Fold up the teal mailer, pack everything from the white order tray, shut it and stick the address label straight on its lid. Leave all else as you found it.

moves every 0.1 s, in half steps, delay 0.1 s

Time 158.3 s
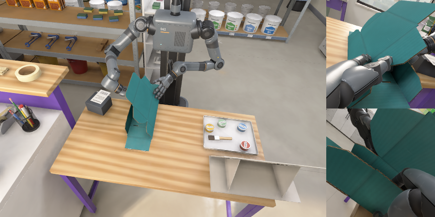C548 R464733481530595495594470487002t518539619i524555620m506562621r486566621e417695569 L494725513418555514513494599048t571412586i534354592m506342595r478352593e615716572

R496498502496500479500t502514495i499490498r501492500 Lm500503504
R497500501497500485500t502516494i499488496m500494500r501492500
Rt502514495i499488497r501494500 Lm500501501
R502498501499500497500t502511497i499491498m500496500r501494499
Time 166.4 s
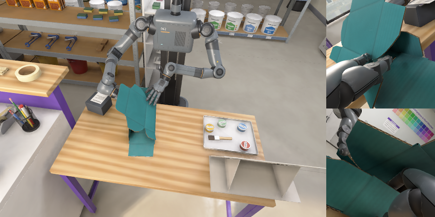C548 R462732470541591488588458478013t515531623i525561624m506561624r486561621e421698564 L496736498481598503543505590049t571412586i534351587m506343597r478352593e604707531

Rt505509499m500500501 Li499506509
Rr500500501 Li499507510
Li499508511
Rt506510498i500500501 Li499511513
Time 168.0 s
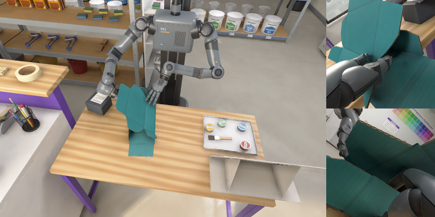C548 R462732470541590488588457478012t516532624i525561624m506561625r486562621e421698564 L495736498484599502543505590047t571412586i534352590m506345599r478352593e603707530

Li498518519
Li498519519m500502503
Lm500501502
L496526507515506497500i498519520
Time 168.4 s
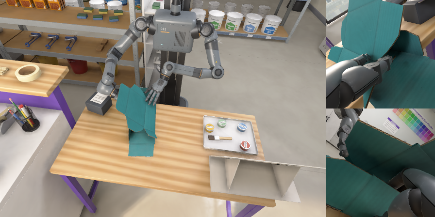C548 R462732470541590488588457478013t516532624i525561624m506561625r486562621e421698564 L495736498484599502543505590047t571412586i534353591m506345599r478352593e602707530

Ri500500501 L496524507515504509500i498519520m500501501
Rt506512497 L498520508517504515500i498519519m500501501
L498518508515504518500m500500499
Rt506512497 L497518505514502520500i498515514m500498497
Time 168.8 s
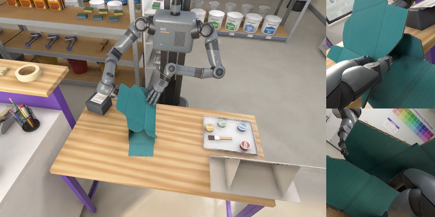C548 R462732470541590488588457478012t517532624i525562625m506561625r486561621e421698564 L495736498473596504541508591044t571412586i533357597m506346601r478352593e606708534

L497516505511500521500i499511510m500497496
Rt505512497 L497512505511500521500i499509508m500496495
Rt504512497 L497510505510500522500i499506505m500497495e518502525
Rt503511497r500498499 L495508504507500523500i500504503m500498496
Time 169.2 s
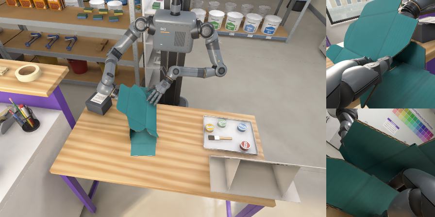C548 R462732470541590488588457478011t519533624i525561625m506561625r486562621e421698564 L494736499455589505538513592042t571412586i533362602m506345599r478352593e612711543

L495506504506498525500i500501501m500499499
Rt502510497r500497499 L495504504505498526500i500499500m500498497
Rt501509497i500500499r500496499 L496502502505498526500i500497497
L496496502508496526500i500496496m500500499
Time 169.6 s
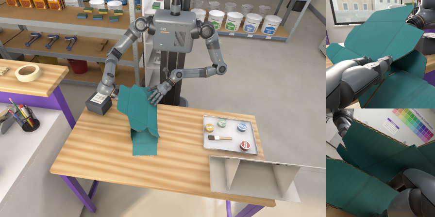C548 R462732470542590489588457478010t519534624i525561625m506561625r486563621e421698564 L493737499438579506532519593043t571412586i533362602m506343597r478352593e614713552

L496490502509494524500m500501501
Rt500507498 L499488502511492525500i501495494
Rt500506498r500496499 L499488502511492525500i501496495
Rt499505499 L499490502511494525500i500497495m500501502
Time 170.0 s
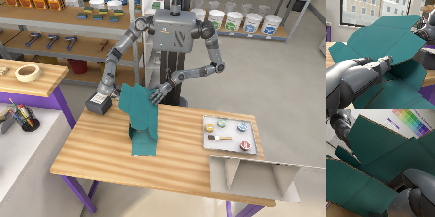C548 R463732470542590489588457478008t519536623i525561624m506561625r486562621e421698564 L492734500424565507524518595046t571412586i533358598m506343596r478352592e613715562

Rt499504499 L502490501511494525500
Rt499503499 L504488500512494523500r500501501
L503488502514494524500i500498497m500502502
Rt500502499 L503488502514496524500r500501501
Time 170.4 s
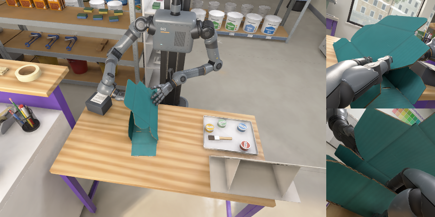C548 R463732470542590489588457478009t518536623i525561624m506561625r486561621e421698564 L492731500413549507516515598046t571412586i533357596m506343596r478352592e611717571

Rt500502499 L504488500512496523500
L505486499511496525500
Rt500502500 L507486500513496526500m500500501
Rt499501500 L509486501514498524500
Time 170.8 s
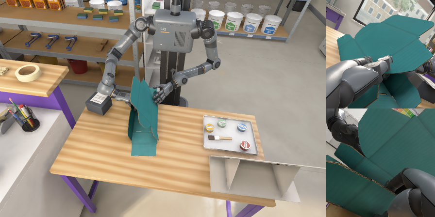C548 R463732470542590489588457478010t517534623i525561624m506561625r486560621e421698564 L493727500405531507511508599045t571412586i533357596m506344598r478352593e609718577

L509488501514498524500
L510490499513498526500
Rr500499499 L513492498511500525500
Rt500501500 L513492498511500525500
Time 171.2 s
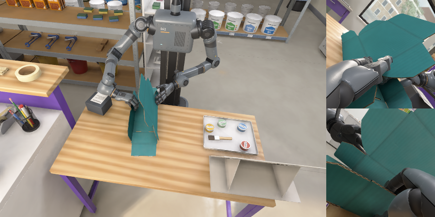C548 R463732470541590489588457478010t516534623i525561624m506561625r486560621e421698564 L495723500401512508508500600046t571412586i533357596m506344598r478352593e608718581

Rr500499500 L513492498513500526500m500500499
Rt500500499 L515492497513500526500
Rr500499500 L517494499511502525500
Rt501500500r500500499 L517494499511502525500m500498497
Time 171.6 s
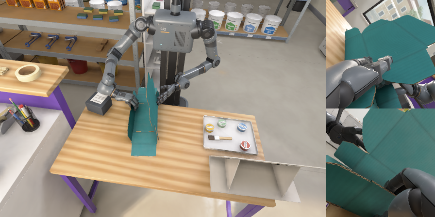C548 R463732470541590489588457478011t516533623i525561624m506561625r486560621e421698564 L498721499401492508508493599045t571412586i533357596m506346600r478353593e610717582

Rr500501500 L517494499511502525500m500496495
L517498499508502526500m500497496e501500498
L517500499505502526500
L519502500505502526500
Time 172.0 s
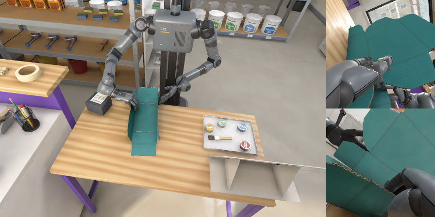C548 R463732470541590489588457478012t517533623i525561624m506561625r486561621e421698564 L502719499404472508511488599046t571412586i533357596m506344598r478353593e611717581

L520502498507502527500
L520502498507504527500
L517502499505504526500
L512502500504502516500
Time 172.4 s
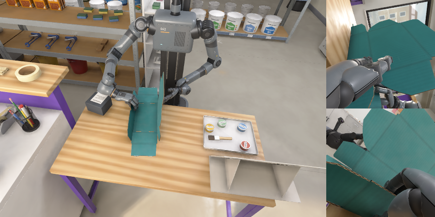C548 R463732470541590489588457478011t517533623i525561624m506561625r486561621e421698564 L507718499412453508516486598045t571412586i533357596m506345599r478353593e611717579

hold
Rt500499500 L500500500
hold
hold
hold
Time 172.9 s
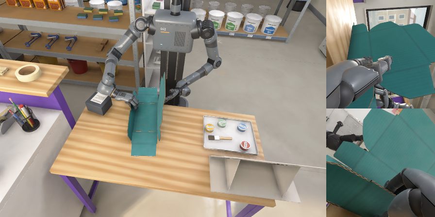C548 R463732470541590489588457478012t517532623i525561624m506561625r486561621e421698564 L508718498416447508518486597045t571412586i533357596m506345599r478353593e611717578

L499498502
hold
L499500502
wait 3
R500500500500498500500t500505500i500497501m500494500r500495500 L518496506501502494500
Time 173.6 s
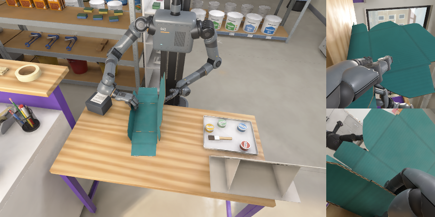C548 R463732470542590489588457478012t517532623i525561624m506561625r486561621e421698564 L508718499416447508518486597045t571412586i533357596m506345599r478353593e611717578

R500500500499496502500 L534492513501504487500
R512498500499494502500t500505500i500496500m500494499r500499500 L543494514502504485500
R522498499501494503500t500499500i499494500m500494500r500502500 L542496511503506483500
R532500498501494503500i499494500 L542498511502506480500
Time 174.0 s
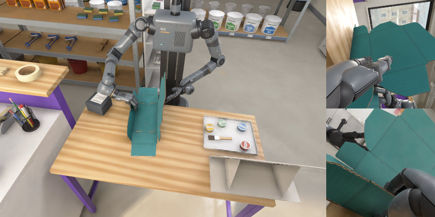C548 R464732470541591489588457481006t517534624i525558625m506556625r486559621e421698563 L514717501412453509519483597045t571412586i533357596m506345599r478353593e619713580

R537500496501492503500i499494500m500500499r500501500 L543498509503506479500
R540498496501492503500t501516495i500494497m500499498r500498499 L543496509503508479500
R537498496501492503500t503527490i499489494m500495496r500496499 L542496511503508479500
R536498498499492502500t504534484i499486491m500491495r500495498 L542496508502506478500
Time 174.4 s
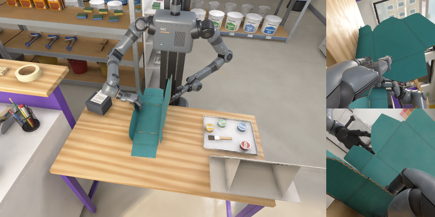C548 R471732469540592492590460485001t517535624i524551625m506553624r486560621e423698560 L523717503406468513521477595045t571412586i533357596m506345599r478353593e632703580

R538498499499492502500t504529486i499484491m500490495 L539496509503508479500
R536500498501492503500i499483491r500497499 L541496510503508479500
R536500498501492503500t504527487r500499500 L543494509503506479500
R538500499502492501500 L543494509503506479500
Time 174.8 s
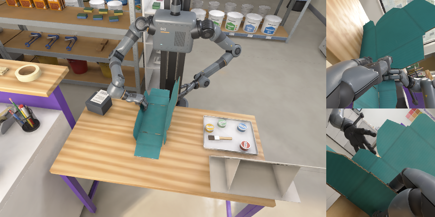C548 R479732469538592495592461491000t517540622i524553624m506553624r487555619e426698556 L532717505403484517521471593045t571412586i533357596m506345599r478353593e643690578

R539500500501492503500m500490495r500499500 L542494508502508480500
R539500497501492503500 L542496508502508480500
R537502496501492503500 L538496506502508480500
R522502499 L523496504503504488500
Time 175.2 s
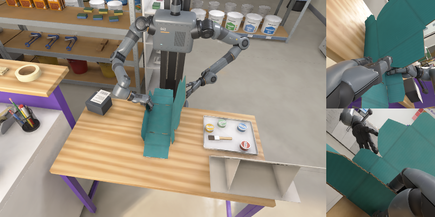C548 R487732468537593498593463496000t517540622i524553624m506553624r487555619e429699552 L541717507402499522521466592045t571412586i533357596m506345599r478353593e651673576

R507500500500498500500
hold
L499500502
hold
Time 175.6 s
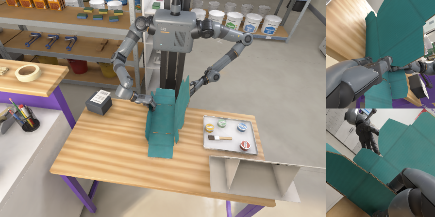C548 R490732468537593498593463499000t517540622i524553624m506553624r487555619e430699550 L544716508403505524520463591045t571412586i533357596m506345599r478353593e653667575

Rt503521491i499486494m500492496r500499500
R499498497501500503500t501507498i500495498m500497499 L497500501497500501500
R498494492500500507500t500499500i500501500m500501500r500501500 L494500503497498501500
R498492487500502507500t500499500i500501500r500502500 L494502506
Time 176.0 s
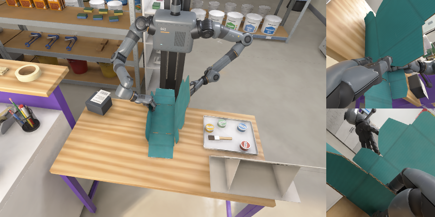C548 R490732467535594499594465498000t517539623i524554624m506553624r487554620e430699550 L544716508403505523520465591045t571412586i533357596m506345599r478353593e653668575

R500492488500502507500t500499500i500502500m500502500r500503500e495486485 L494502506499498502500
R500494488501500510500t500499500i500502500m500502500r500503500 L495500504
R501492487501500510500t500495500i501506500m500507500r499506500 L495500504497496501500
R504494477501502514500t500488500i501512500m500512500r499510501 L494502506496496502500
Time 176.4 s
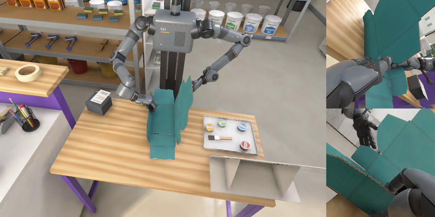C548 R490730465529596499596471498003t517536623i524556624m506556624r486558620e429696547 L543717509403504522519466592045t571412586i533357596m506345599r478353593e652670577

R508496470499502521500t500483500i502516500m500513500r499515501 L492502509496496502500
R510496467500502523500t500481500i502519500m500514500r498518501 L490500508496494502500
R510498467500502523500t500481501i502519501m500516501r498520500 L490498508498494503500
R509502468501502522500t500485501i501516501m500517501r499516500 L489500510496496502500
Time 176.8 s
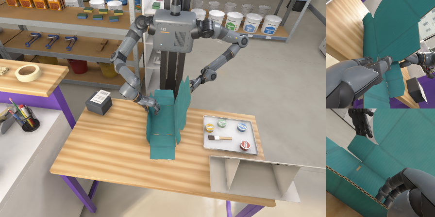C548 R491730458514599499599486496039t517518623i526575624m506572624r485576621e432692540 L541717511402502518516468594045t571412586i533357596m506345599r478353593e650674582

R509506468501502522500m500513500r499509500 L487502511496496502500
R511508469501502522500t500496500 L487502511496494502500
R510508471500502519500 L488502512495494504500
R507510483498502511500 L492502509496496502500
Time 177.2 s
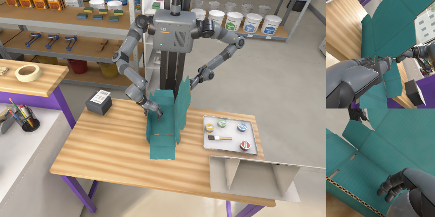C548 R493731451498600501600502495065t516506624i527588625m506587624r484588621e438687531 L538717513401501514513471595045t571412586i533357596m506345599r478353593e647679588

R502514497498500503500 L493502508499496502500
R501518503 L491502507499496502500
R502516501t501499499 L494502506497498501500
R502512501i500502499r500499500 L498502503497498501500
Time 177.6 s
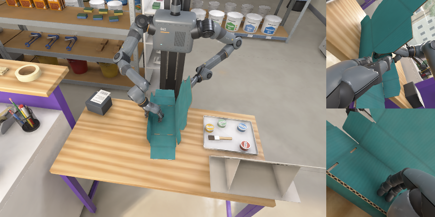C548 R493733450495600500600505495065t516506624i527588625m506588624r484588621e440686529 L536717515401500511510473596045t571412586i533357596m506345599r478353593e644683593

Rt500504500i500499500m500498500r500495500
Rt500506500i500499500 L499502497502500501500
Rt500507500i500498500m500496500 L498500499
Rt500504500r500496500
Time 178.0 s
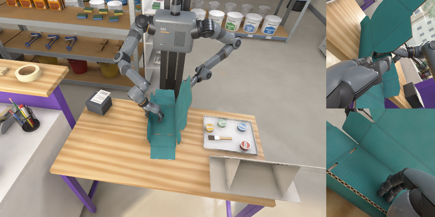C548 R494734450496600500600504495061t517509623i527586625m506587624r484583621e440686530 L536718515401499510510474596045t571412586i533357596m506345599r478353593e643684594

Ri500498500m500496500r500496500
Ri500498500r500496500
hold
Rt500499500 Le495504504
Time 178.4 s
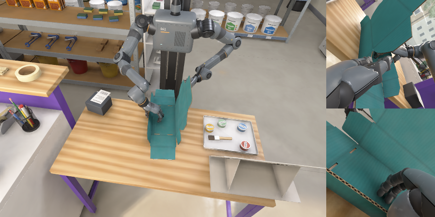C548 R494734450496600500600504495056t517511623i527586624m506583624r485579621e441687530 L536718515401499510510474596045t571412586i533357596m506345599r478353593e644684594

Rr500499500 Le490510513
Le486514515
Le485514517
Le485514517
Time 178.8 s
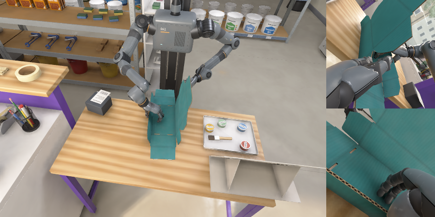C548 R494734450496600500600504495057t517510623i527585624m506583624r485578621e441687530 L536718515401499510510474596045t571412586i533357596m506345599r478353593e642685596

Le483516518
L497500498e480516518
L485498498500496500500
L472496497503490499500
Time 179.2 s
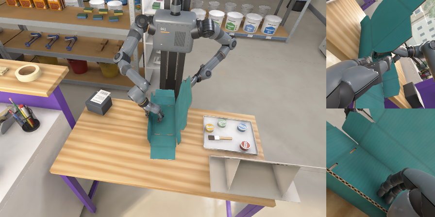C548 R494734450496600500600504495057t517510623i527585624m506583624r485578621e441686530 L536718515400499510510474596045t571412586i533357596m506345599r478353593e638689600

L464494497504488498500
L463492499504488498500
L466492499505486496500
L467492497508486495500m500499498
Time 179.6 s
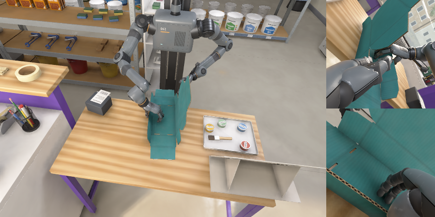C548 R494734450496600500600504495057t517510623i527585624m506583624r485578621e441686530 L528716515400500500500471596045t571412586i533357596m506344598r478353593e633693603

L466492494509488496500m500499498
L466490491508488498500m500499497
L467492490506488497500m500498496
L468492488505488496500m500497495
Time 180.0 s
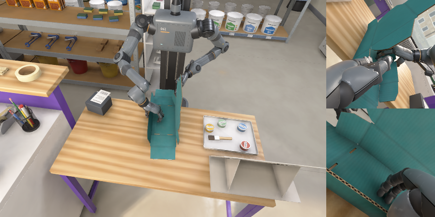C548 R494734450496600500600504495057t517510623i527585624m506583624r485578621e441686530 L521714513401503490489465593045t571412586i533357596m506345599r478353593e627698605

L468494488503490499500m500497494
L468496488500490500500m500497494e460530502
L470498484500490500500e456530500
L470498480500490500500m500498495
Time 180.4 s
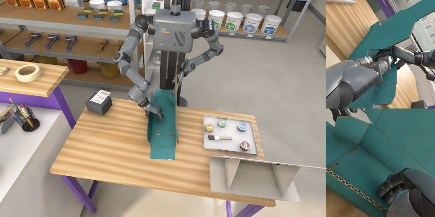C548 R494734450496600500600504495057t517510623i527585624m506583624r485578621e441686530 L514713510402505481480464591046t571412586i533357596m506343597r478353593e618705606

L471498478500490500500m500498495
L474498478498490499500m500497494
L476498474498490499500m500497493
L480498472499490502500m500497493
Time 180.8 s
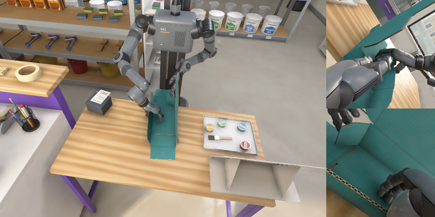C548 R494734450496600500600504495057t517510623i527585624m506583624r485578621e441687530 L508713505404505473473464589046t571412586i533357596m506342596r478353593e606710607

L483500469499490502500m500498494
L484502468500490500500m500498494e459516490
L486502469501490498500e467516481
L489500468500488500500e464512486
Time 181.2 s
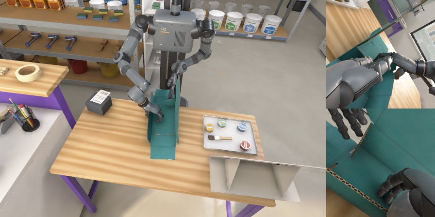C548 R494734450496600500600504494057t517510623i527586624m506583624r485578621e441687530 L505713498407505465466464587048t571412586i533356596m506340590r478353593e596714606

L492502467500486500500m500497496
L494502466500486500500m500501503
L499502467500486500500m500502505
L500502468500484500500m500504508e452500499
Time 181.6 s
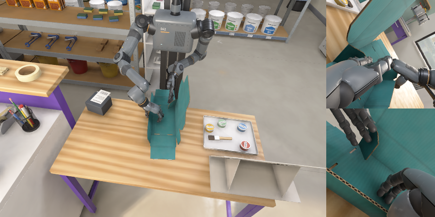C548 R494734450496600500600504495057t517510623i527586624m506582624r485578621e441687530 L503713491411505455457464582048t571412586i533356596m506339589r478353593e586716605

L500502468500482500500m500503505e458502492
L499502469500484500500m500503504e470504487
L500502481500490500500m500502503e486504489
hold
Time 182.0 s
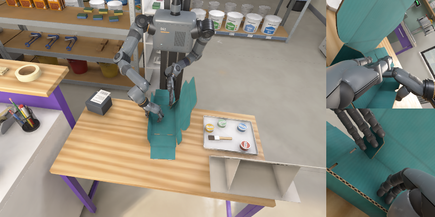C548 R494734450496600500600504495057t517510623i527586624m506582624r485578621e441686530 L503713484417505445447464577046t571412586i533356596m506344597r478353593e577716603

hold
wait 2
Lm500499499
hold
hold
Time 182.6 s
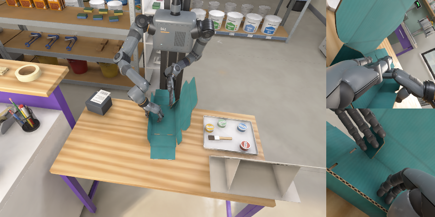C548 R494734450496600500600504495057t517510623i527586624m506582624r485578621e441687530 L503713484417505444446464576045t571412586i533356596m506345599r478353593e577717603

Lm500499499
Lm500499498
hold
L502502497
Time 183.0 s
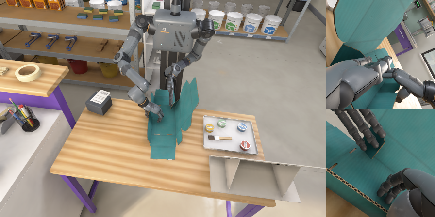C548 R494734450496600500600504495057t517510623i527586624m506582624r485578621e441687530 L503713484417505444447464576046t571412586i533356596m506344598r478353593e577717603

Lm500497495
Lm500495494
Lm500495493
hold
